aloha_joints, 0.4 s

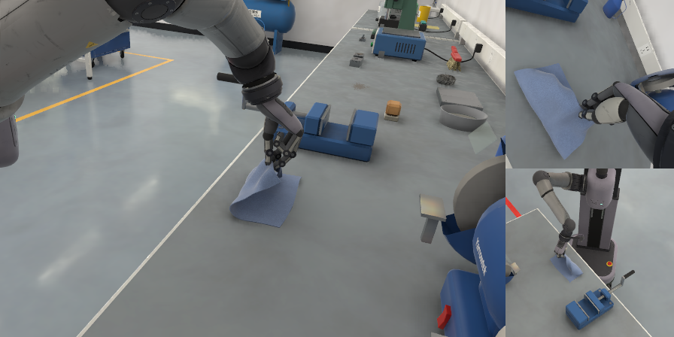R joints 135 36 41 106 93 64 -95, 512 -146 886, -19 4 -98, 88 -43 -19, 0, tips 12 35 105, 21 42 105, 5 44 108, -8 36 47. Torso joints 657. Camera 161 -702 1197, 44 78 -45, 89 -45 8
[2.362, 0.631, 0.719, 1.858, 1.620, 1.109, -1.659, 0.00, 0.012, 0.035, 0.105, 0.021, 0.042, 0.105, 0.005, 0.044, 0.108, -0.008, 0.036, 0.047, 0.657]

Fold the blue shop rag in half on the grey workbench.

[2.403, 0.450, 0.760, 1.796, 1.624, 1.236, -1.644, 0.00, 0.014, 0.049, 0.100, 0.018, 0.033, 0.102, 0.005, 0.033, 0.102, -0.008, 0.036, 0.047, 0.657]
